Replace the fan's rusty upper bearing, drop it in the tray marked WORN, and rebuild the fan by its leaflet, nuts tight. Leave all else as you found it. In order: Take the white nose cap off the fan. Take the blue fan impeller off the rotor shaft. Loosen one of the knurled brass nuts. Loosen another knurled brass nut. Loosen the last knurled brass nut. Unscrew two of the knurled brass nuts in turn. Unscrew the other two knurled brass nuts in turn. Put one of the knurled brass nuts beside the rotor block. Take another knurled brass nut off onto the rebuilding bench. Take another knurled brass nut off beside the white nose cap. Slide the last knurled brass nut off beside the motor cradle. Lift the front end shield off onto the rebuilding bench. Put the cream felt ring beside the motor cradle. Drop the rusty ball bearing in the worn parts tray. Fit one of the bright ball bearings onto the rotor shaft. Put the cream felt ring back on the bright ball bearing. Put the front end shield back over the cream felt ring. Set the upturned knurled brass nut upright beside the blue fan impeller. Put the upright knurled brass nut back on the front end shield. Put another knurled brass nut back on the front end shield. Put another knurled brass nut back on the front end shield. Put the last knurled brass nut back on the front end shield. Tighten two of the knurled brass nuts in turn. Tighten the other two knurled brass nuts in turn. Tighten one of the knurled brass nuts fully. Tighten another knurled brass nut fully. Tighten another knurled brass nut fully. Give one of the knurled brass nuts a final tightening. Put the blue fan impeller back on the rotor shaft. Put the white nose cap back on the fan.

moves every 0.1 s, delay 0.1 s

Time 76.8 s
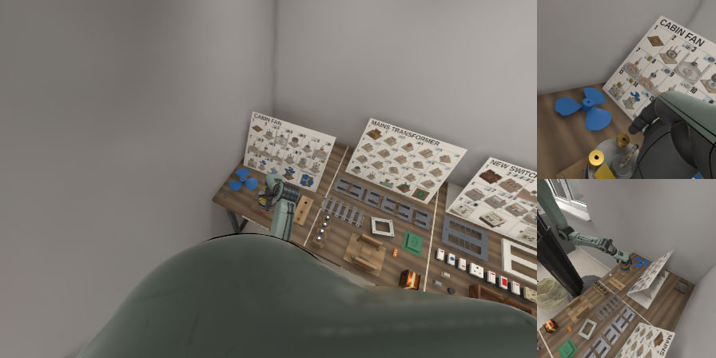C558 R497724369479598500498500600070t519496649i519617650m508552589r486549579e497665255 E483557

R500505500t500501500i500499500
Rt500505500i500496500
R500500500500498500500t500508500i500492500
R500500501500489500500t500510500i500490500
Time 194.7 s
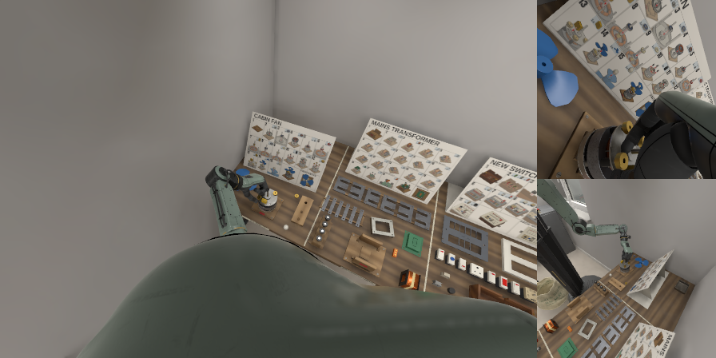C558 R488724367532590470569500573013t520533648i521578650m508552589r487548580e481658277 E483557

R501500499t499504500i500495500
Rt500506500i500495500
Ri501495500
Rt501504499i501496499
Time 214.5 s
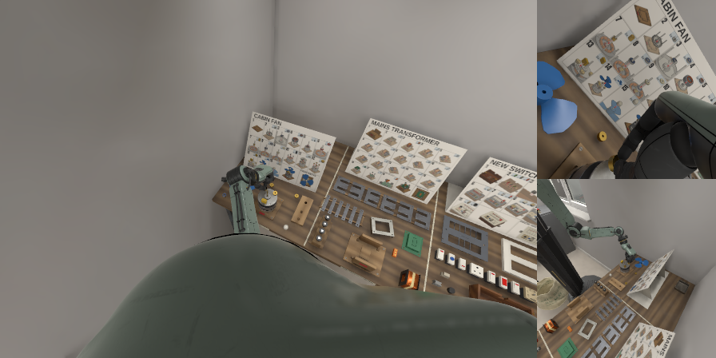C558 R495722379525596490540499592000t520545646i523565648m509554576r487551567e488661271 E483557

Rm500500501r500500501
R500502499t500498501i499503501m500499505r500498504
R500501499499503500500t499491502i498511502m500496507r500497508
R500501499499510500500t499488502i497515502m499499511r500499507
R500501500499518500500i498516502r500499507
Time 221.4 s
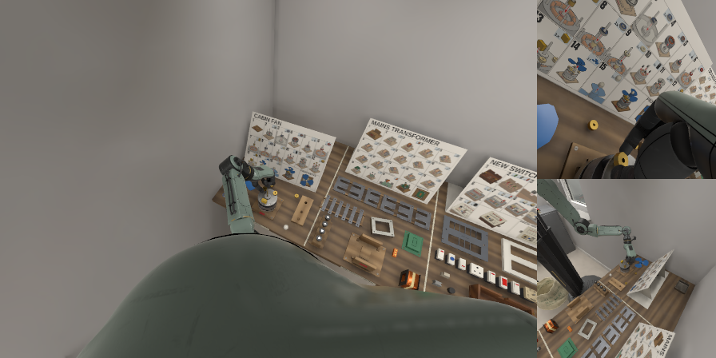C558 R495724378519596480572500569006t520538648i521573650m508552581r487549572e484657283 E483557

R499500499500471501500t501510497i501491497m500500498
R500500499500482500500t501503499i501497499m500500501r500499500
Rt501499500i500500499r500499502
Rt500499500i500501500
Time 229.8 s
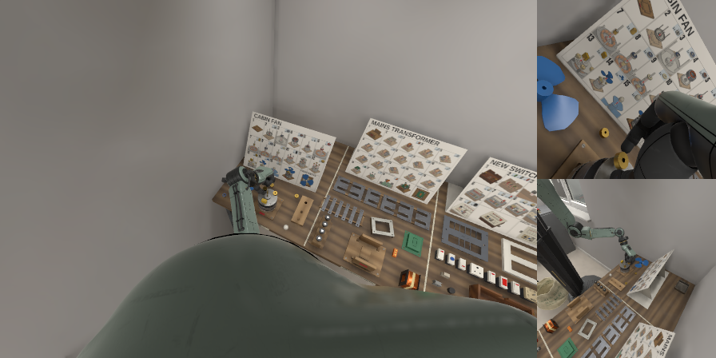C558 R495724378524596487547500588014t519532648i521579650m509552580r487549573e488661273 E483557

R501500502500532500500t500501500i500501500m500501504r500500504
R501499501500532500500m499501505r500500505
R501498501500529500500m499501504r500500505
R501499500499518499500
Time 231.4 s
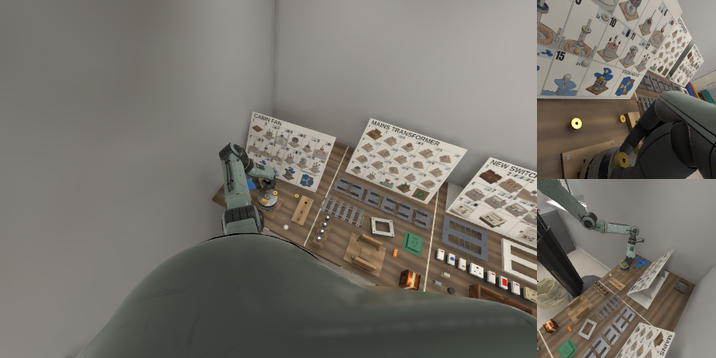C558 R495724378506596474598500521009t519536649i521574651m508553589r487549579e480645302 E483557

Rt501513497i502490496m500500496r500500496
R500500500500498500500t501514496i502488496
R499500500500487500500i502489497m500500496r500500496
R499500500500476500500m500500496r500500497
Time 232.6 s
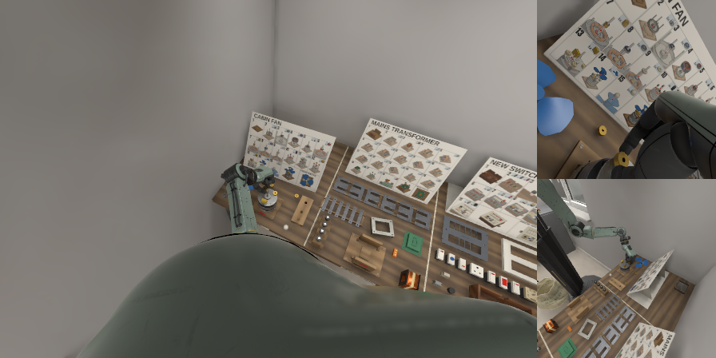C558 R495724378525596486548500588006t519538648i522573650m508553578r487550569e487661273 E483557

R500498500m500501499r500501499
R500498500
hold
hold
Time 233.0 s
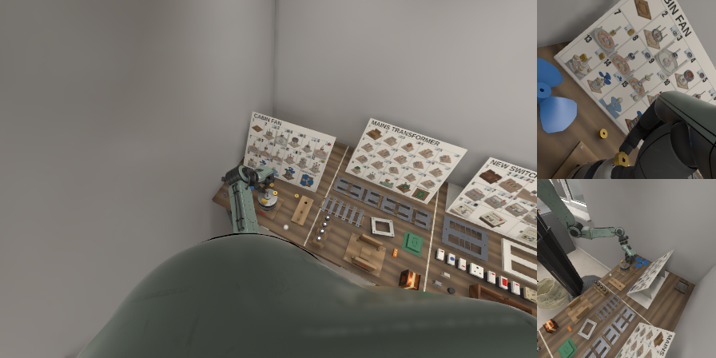C558 R495723378525596488544500590007t520538648i522573650m508554576r487551567e488661271 E483557

hold
R500485500
R500468500
R501454496
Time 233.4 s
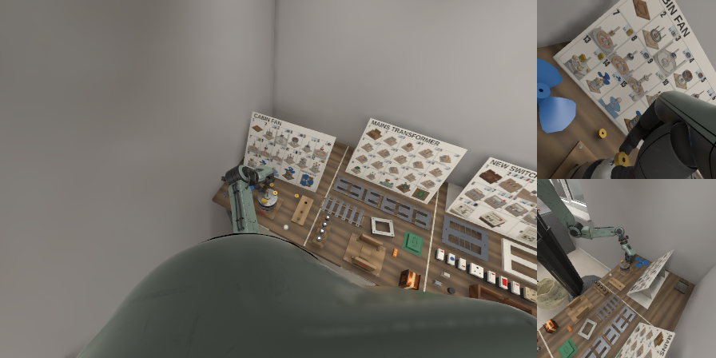C558 R495721378525596488544500590007t520538648i522573650m508554576r487552567e488661271 E483557

R505452489499501500500
R512473476499510500500
R518500464499518500500
R521520458499520500500
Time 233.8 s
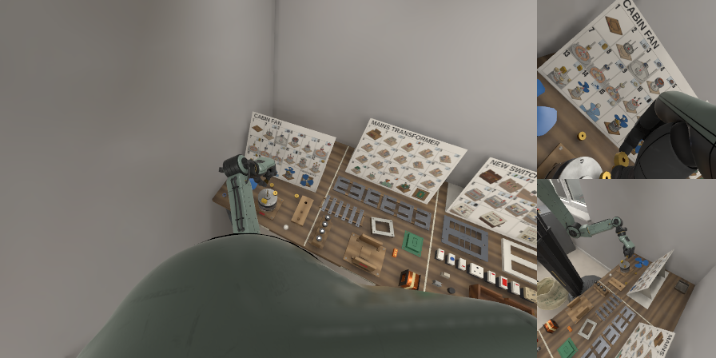C558 R497704373523596487549500587007t520538648i522573650m508554576r487552567e489662268 E483557

R521531459499519499500
R519538462499518499500
R517539467500517499500
R512536476500513500500
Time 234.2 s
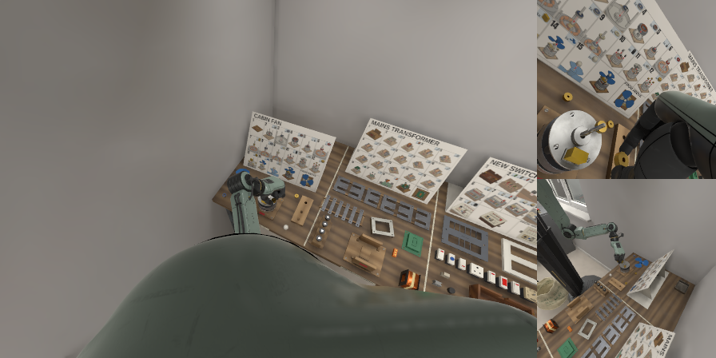C558 R505716355519596481572500570007t520538648i522573650m508554576r487552567e491665257 E483557

R508532484499507500500
R505529490
R503529493500501500500
R501529495
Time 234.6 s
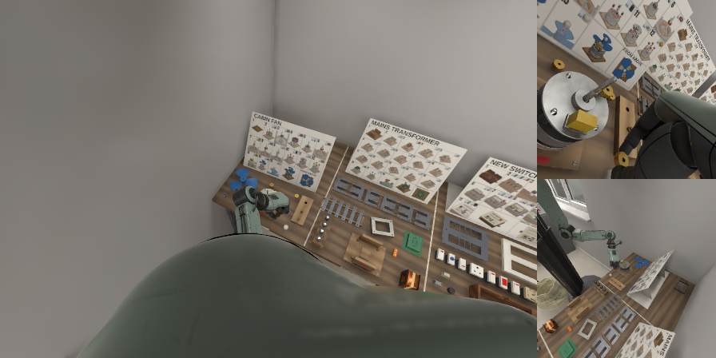C558 R509731347516596478580500560007t520538648i522573650m508554576r487552567e492665253 E483557

R501527497
R500519500
R500511501
R500505500
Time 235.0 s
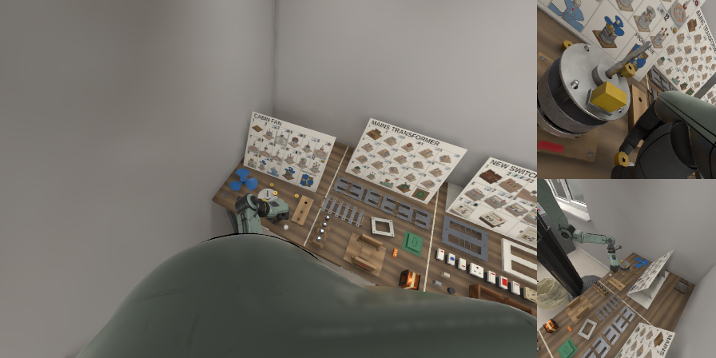C558 R510742345516596478580500559007t520538648i522573650m508554576r487552567e492665254 E483557

hold
hold
hold
R500507500
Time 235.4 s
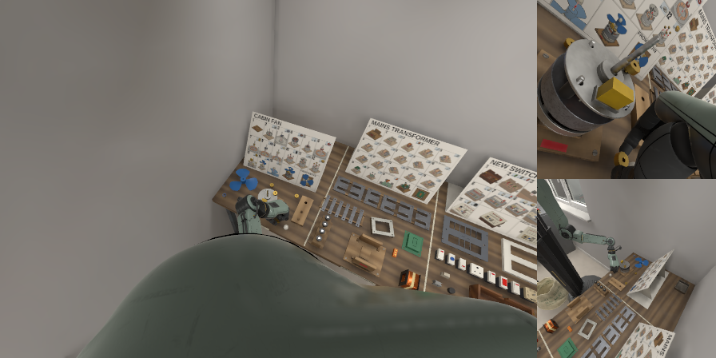C558 R510743345516596478580500559007t520538648i522573650m508554576r487552567e492665254 E483557

R500512500
R500508500
hold
R500502500
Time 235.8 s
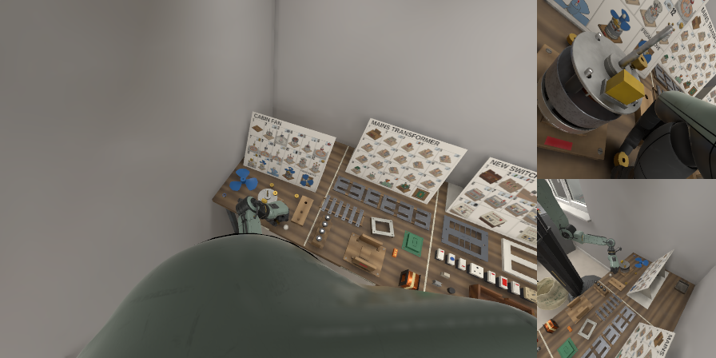C558 R510746345516596478580500559007t520537648i521572650m508554576r487552567e492665255 E483557

hold
Rt502509498i501491497
Rt500503499i500497499
Rt499500500i500501500
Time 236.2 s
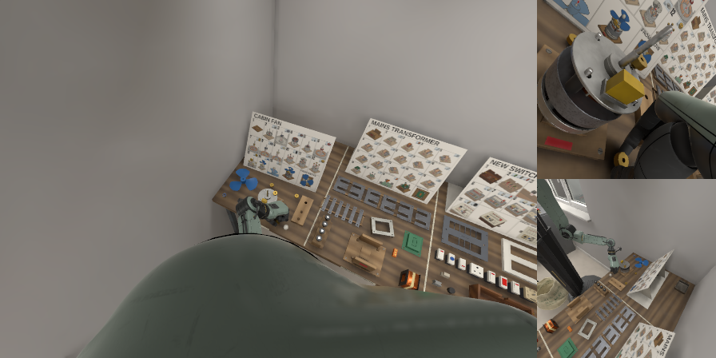C558 R510746346516596478580500559007t520537648i521572650m508554576r487552567e492665255 E483557

Rt499500500
Rt500500499i500502500
Rt501500499i500502500
Rt501498499i500505500
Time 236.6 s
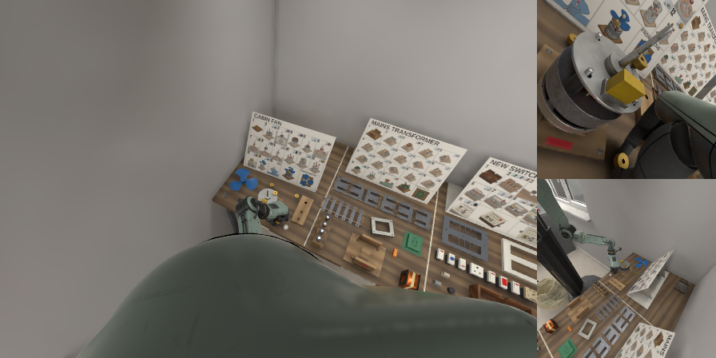C558 R510746346516596478580500559010t519535648i521573650m508554576r487552567e492665255 E483557

Rt501495500i499509500m500499503r500499503
Rt500495501i499511501m500498505r500499506
Rt500497501i499511501m500499509r500499507
Ri499508501m500501506r500499507
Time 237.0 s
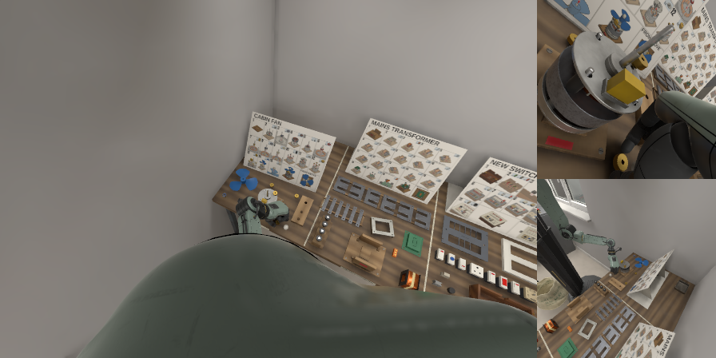C558 R510746345516596478580500560017t520530648i521579649m508552580r487550571e492665255 E483557

R500500500t500503500i499502500m500500509r500498507
R500497500t500508499i500494499m500500504r500499503
R500485500t501512498i502487498m500500499r500500498
R500469502t501512497i502487497m500500496
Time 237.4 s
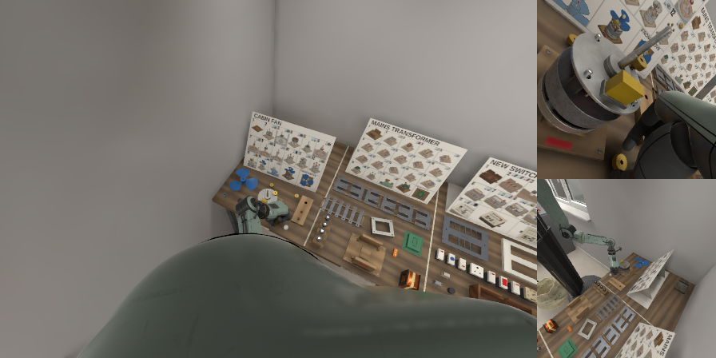C558 R510745345516596478580500559013t520535648i520580649m508552588r487549578e492665255 E483557

R499457509500498500500t500495501i500503501m500500502r500499502
R498453516501495501500r500499504
R497461522503485505500m500499504
R497472525505475509500t499497501i499502501m500500502
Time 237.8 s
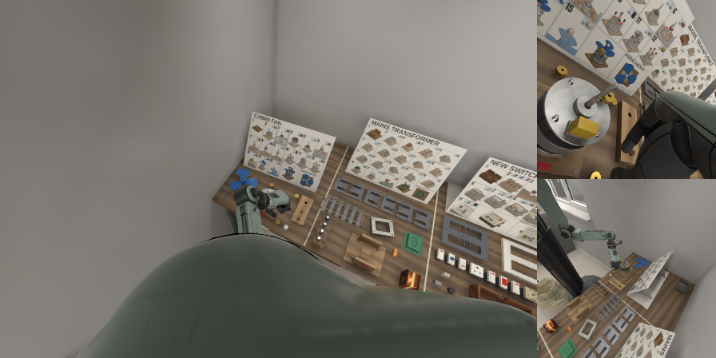C558 R509727351516597481576500565013t520534648i521579650m508552589r487548579e492665254 E483557

R498479530506470510500
R497482534507470510500
R497487534507472510500
R498493531507476509500
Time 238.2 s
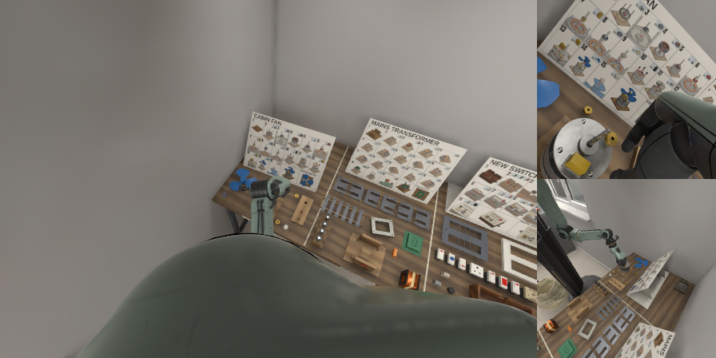C558 R507718365506600494541503591015t519532649i520580650m508552590r487548579e494665252 E483557

R499502520505485506500
R500510507
R500508501
hold
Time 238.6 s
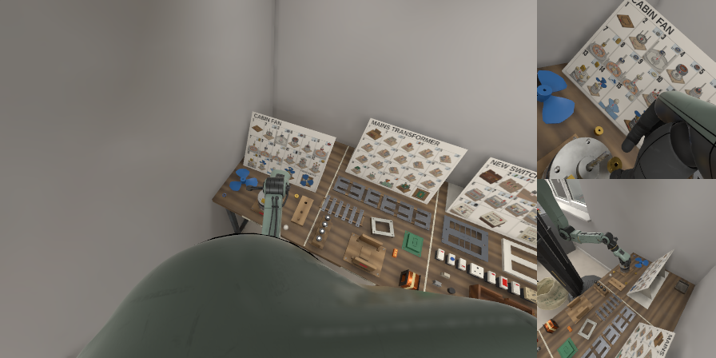C558 R507720371500600499524501597015t519532649i520580650m508552590r487548580e495665256 E483557

hold
R500504501
R499508501
R499510500
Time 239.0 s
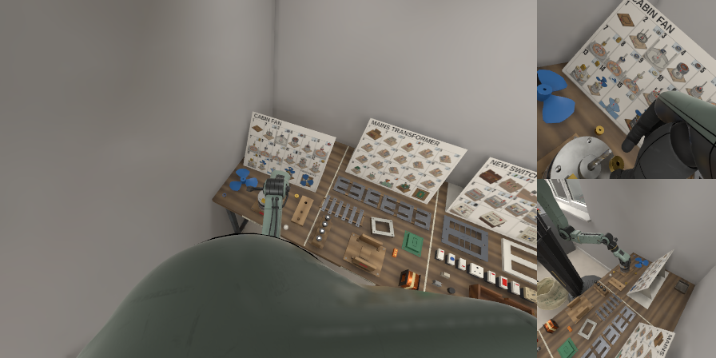C558 R507721372500600500524500597015t519532649i520580650m508552590r487548580e495665256 E483557

R500509499t500504500i500497500
R500505500t501507500i501494500
Rt501507500i501494500
R500500500t500504500i501494500
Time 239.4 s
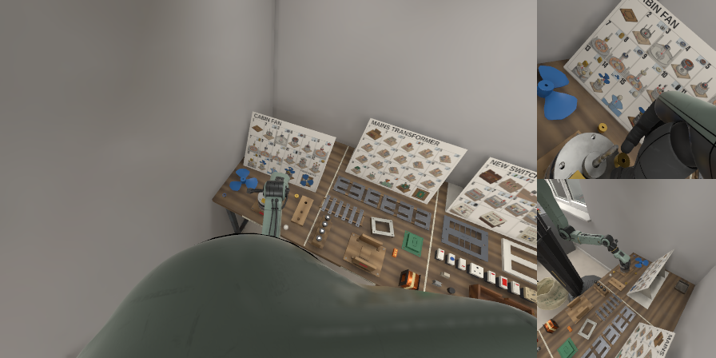C558 R507724372500600500524500597010t519536649i521577650m508552590r487548580e495665256 E483557

Rt500501499i501494500
Rt500505498i500496499
Rt501511497i501492497m500500497r500500498
Rt501516496i501489496m500499496r500500496
R500500500500499500500t501516496i502488496
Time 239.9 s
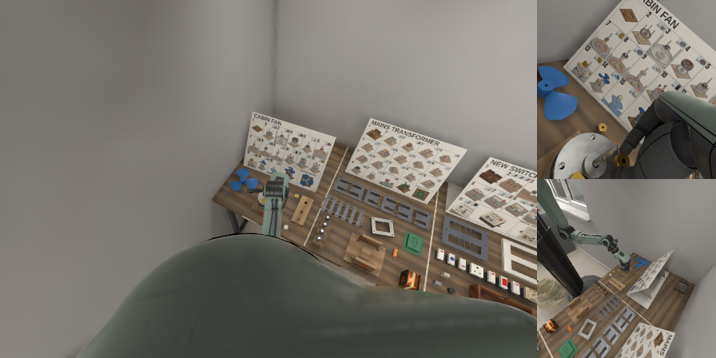C558 R507724372500600500524500597007t519537649i521573650m508552589r487548579e495665255 E483557

R500499500500490500500m500500496r500500496
R500499501500480500500t502513497i502490497m500500496r500500497
R500500501500475500500t501511497i501491497m500500496r500500497
R500500501501473500500t501512497i502490497m500500496r500501497
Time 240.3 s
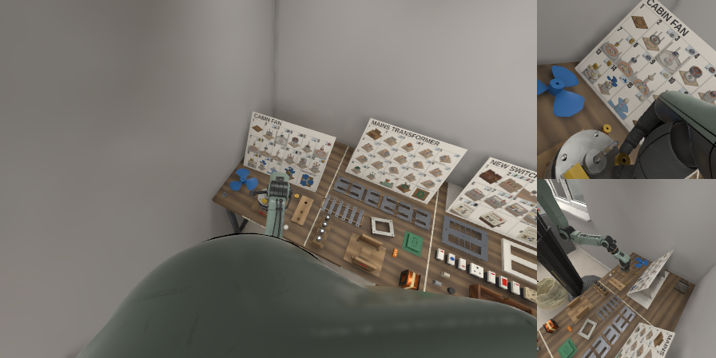C558 R507724372500600500509500600006t520538649i521573650m508552584r487548574e496665256 E483557

R500500501500473501500t499514496i502489497m500500496r500501497
R500500501500472501500i502488497m500500496r500501497
R500500501500472500500i502488496m500500496r500501497
R501498501500482500500t496514496m500501497
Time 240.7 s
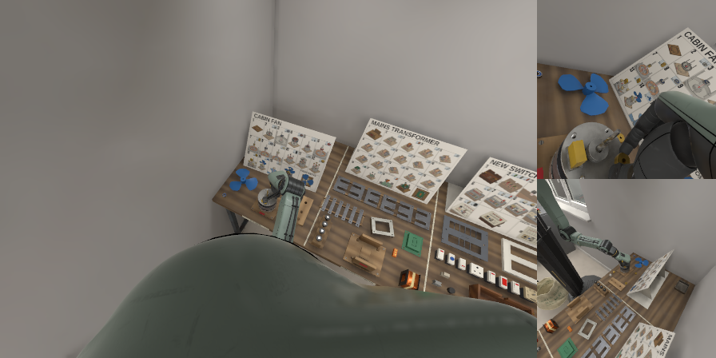C558 R506724372500600500468500595005t523538649i521573650m509552579r487549571e499664261 E483557

R501498501r500501498
R501497501
R501496501
Rt494513496m500501499r500501499
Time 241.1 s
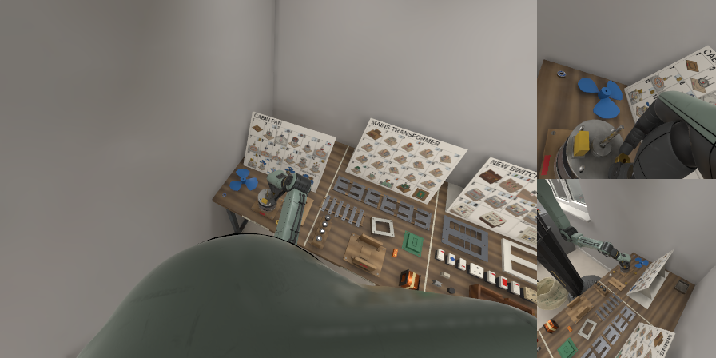C558 R506724371500600500453500588005t524539649i521573650m509553576r487551568e501663264 E483557

hold
hold
R501500502
R500503500t501509497i501491497
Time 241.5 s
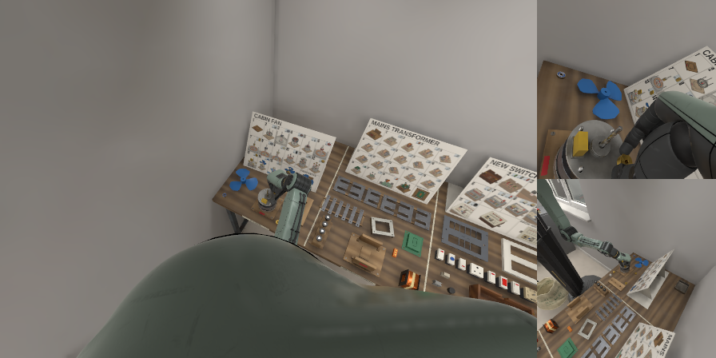C558 R506723372500600500453500588005t518540649i522573650m509554575r487552567e501663265 E483557

Rt502503499i500497499
Rt502499500i500501500
hold
Rt501499500i500501500
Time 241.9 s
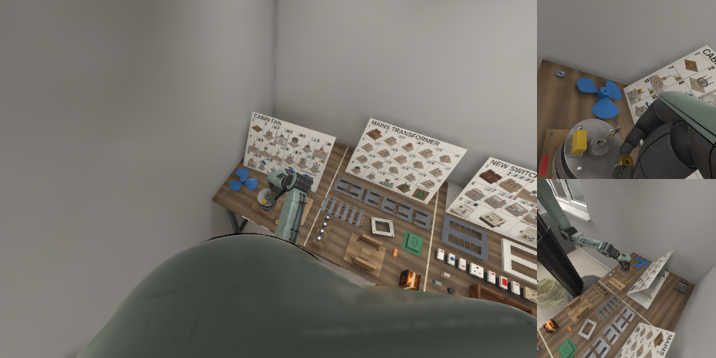C558 R506724372500600500453500589006t517538648i521574650m509554575r487552567e501663265 E483557

Rt501499500
Rt501497500i500502500
Rt501494500i499505500m500498503r500499504
R500500500t501495500m500499505r500498506
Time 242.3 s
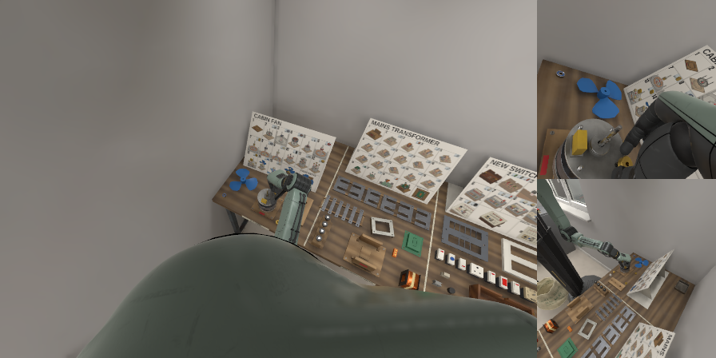C558 R506724372500600500453500589009t519537649i521575650m509554575r487552567e501663265 E483557

Ri499503500m500499507r500499508
R500500500500502500500m499500507r500499507
R500500500500512500500m499500504r500499506
R500501500500524500500m500500503r500499504
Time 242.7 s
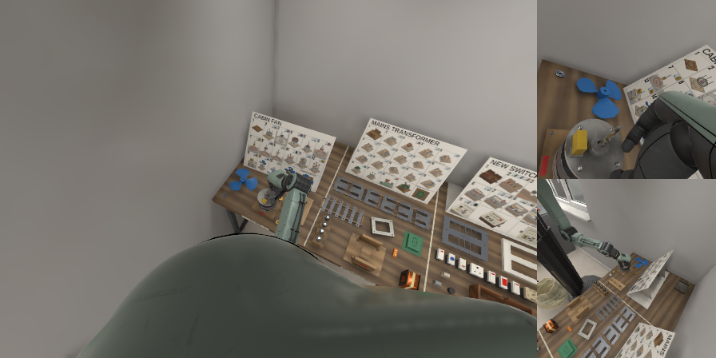C558 R506724372500600500455500589015t519532649i520580650m508552582r487550575e501663264 E483557

R500500500500528500500m500500503
R500500499500527500500t500501500
R500500500501526499500m500500503r500500501
R500500500501525499500m500500503
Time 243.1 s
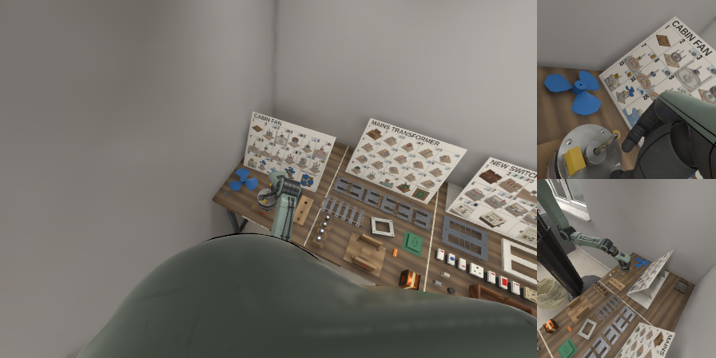C558 R507724372499600500491500600015t519532649i520580650m508552586r487549579e498664258 E483557

R500500500500525500500
R500500500500525500500
R500500500500526499500
R500500500500527499500
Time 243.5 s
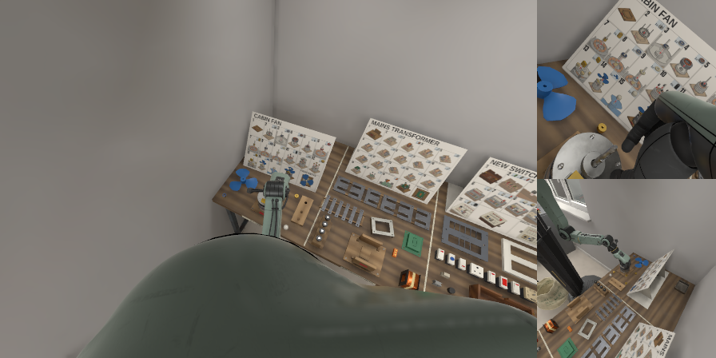C558 R507724372499600500530500596014t519533649i520580650m508552589r487549580e495665256 E483557

R499499500500526499500
R500500500500517500500t500504500i500496500
R500501500499507500500
Rt500504500i501495500
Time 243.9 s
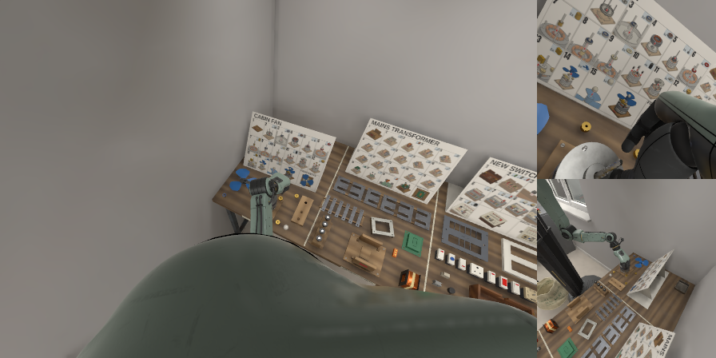C558 R507724372500600501561499579013t520534649i520579650m508552589r487549580e494664258 E483557

R500499500t500504500i501495500
Rt500504500i501495500
Rt500504500i500495500
R500500500t500504500i500495500
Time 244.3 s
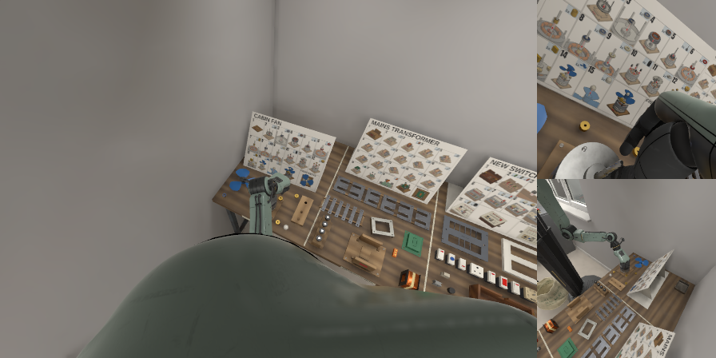C558 R507724372500600500562500579005t520539649i521573650m508552589r487549580e494664259 E483557

Rt499504500i500495500
Rt500504500i501495500
Rt500504500i501495500
Rt500504500i501495500
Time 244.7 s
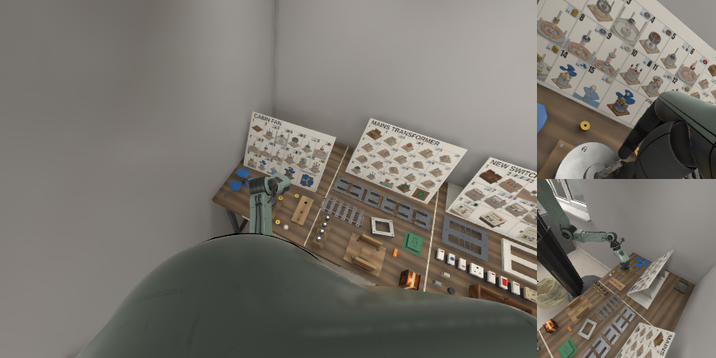C558 R507724372500600500562500579000t519544649i522567650m508552589r487549580e494664259 E483557

R500500500500499500500t500504500
R500500500500490500500t500504500
R500500500500479500500t500502499i500497499
R500500500501474500500t501506498i501492498m500500498r500500498
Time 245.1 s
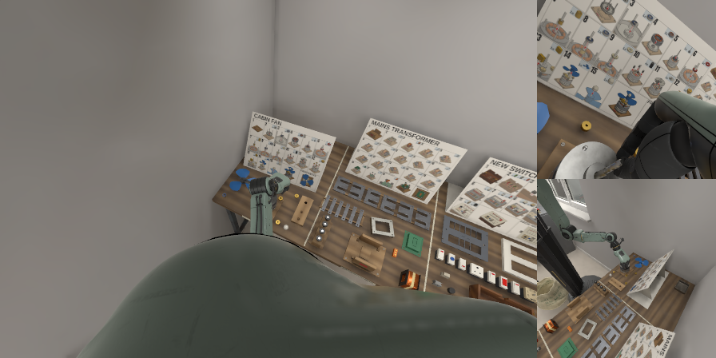C558 R507724372500600500557500582000t520547649i522564651m508552589r487549580e494665258 E483557

R501500500501474500500t501511496i502487496m500500496r500500496
R501500500500474500500t501513496i502486495
R500500500500474501500i502487495m500500496r500500496
R500500501500474501500t501514496m500500496r500500497
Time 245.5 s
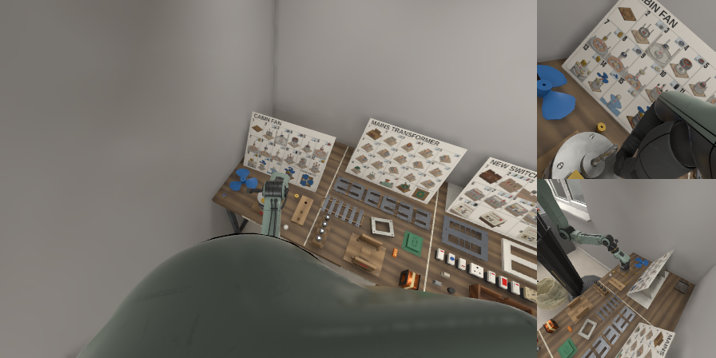C558 R507724372501600500520500598000t519548649i523561650m508552586r487549576e496665256 E483557

R500499501500474500500m500500496r500500497
R500500500500475500500t502513496m500500497r500500497
R500500499500484501500t501507497i501493497m500499500r500500499
R500499500500494501500t501494499i499506500m500500505r500500504
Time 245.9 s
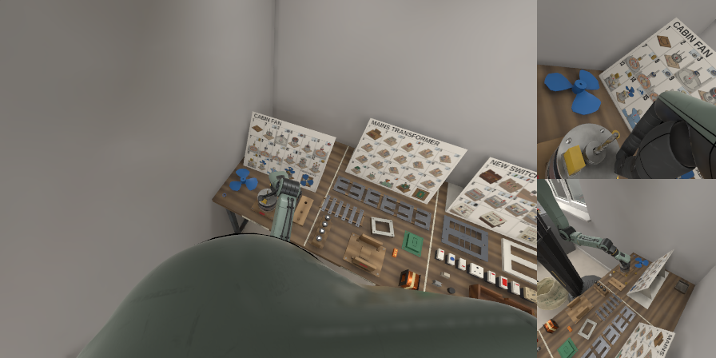C558 R507724372501600500481500598000t519549649i522562650m508552581r487549573e498664259 E483557

Rt501485500i498516500m500500508r500499507
Rt500485500i498517500m500501507r500500507
Rm500500503r500500504
Rt500495500m500501501
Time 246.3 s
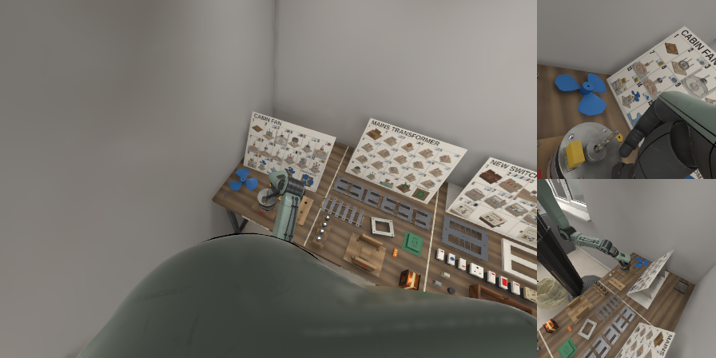C558 R507724372500600500476500597007t520537648i521574650m508552588r487548578e499664260 E483557

hold
R500500500500502500500
R499500500500511500500
R499501499500521500500
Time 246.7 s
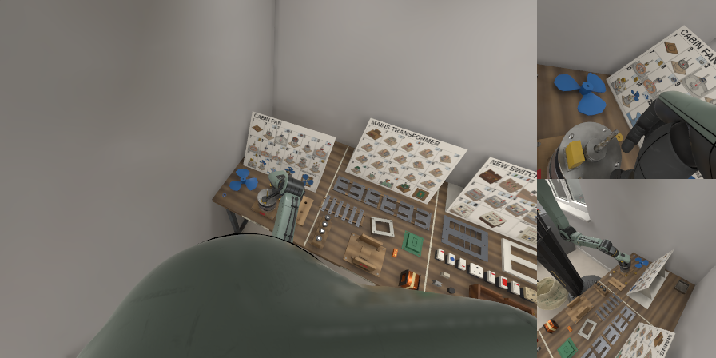C558 R507724372500600500477500597015t520533648i520580650m508553589r487548580e498664260 E483557

R500500499500525500500
R500499500500526500500
R500500500500526499500
R500500500500525499500
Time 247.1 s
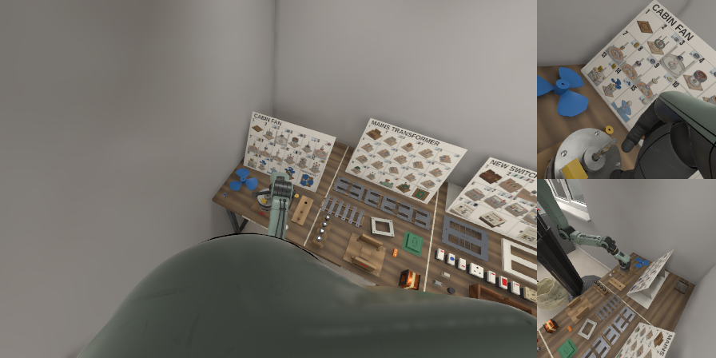C558 R507724372499600500512500599015t520532648i520580650m508553589r487548580e496665256 E483557

R500500500500525499500
R500500500500527499500
R499499500500526500500t500501500i500498500
R499499500500516500500t500504500i501495500
